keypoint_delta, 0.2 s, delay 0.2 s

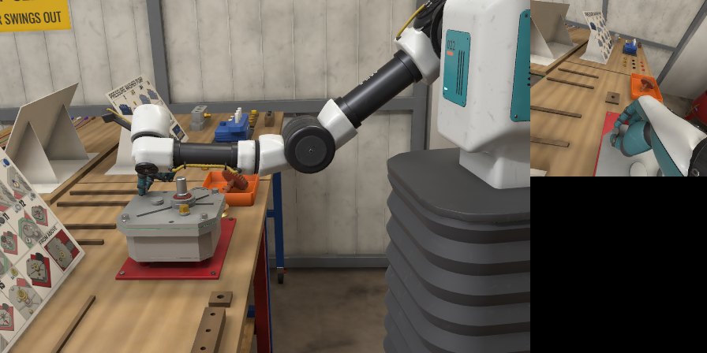R -292 424 1191, -38 92 12, 29 -1 96, 5, tips 14 33 124, 16 61 126, 6 45 63, -10 43 56, -22 42 51. Base. Camera 1442, -1 32 95, 100 4 0

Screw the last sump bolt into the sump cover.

R494498529530505439496505453t501495500i499504500m500499508r500498506l501497506 B500500500
